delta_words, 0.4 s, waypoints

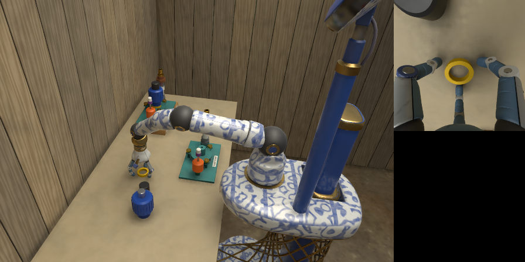R -243 1026 1097, 0 100 0, -79 0 61, 75, tips 0 -45 146, 40 23 147, -40 23 147. Base. Camera 1042, 2 57 82, 100 -3 0

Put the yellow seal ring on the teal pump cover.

R right 0 close 15t500508500i493496500m506497500 B500500500
